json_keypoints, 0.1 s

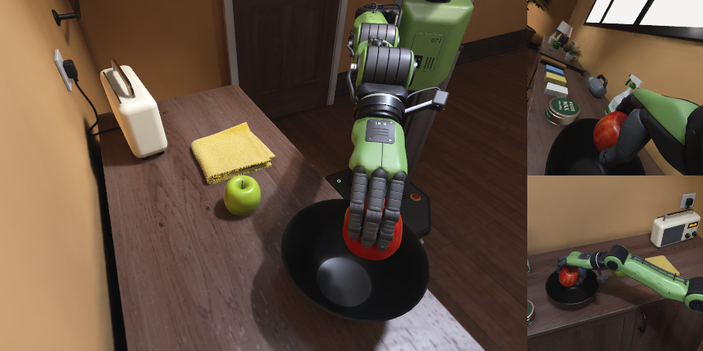R 856 -80 156, 40 7 -91, 91 4 40, 66, tips 16 6 125, 21 87 125, 4 87 125, -12 83 122. Camera 1157 -123 484, -70 -27 -66, -34 94 -2
{"arm": {"points": [807.5, -88.2, 265.8, 816.3, -81.7, 138.7, 895.2, -78.3, 173.7], "thumb": [16.1, 6.0, 124.5], "index": [21.1, 87.4, 125.3], "middle": [3.9, 87.4, 125.3], "ring": [-12.5, 82.6, 121.7]}}

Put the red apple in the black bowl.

{"arm": {"points": [807.1, -88.1, 263.6, 822.4, -81.3, 139.5, 888.0, -78.4, 168.6], "thumb": [16.8, 25.1, 123.5], "index": [20.5, 76.6, 125.1], "middle": [4.0, 81.8, 124.3], "ring": [-12.3, 81.2, 121.6]}}
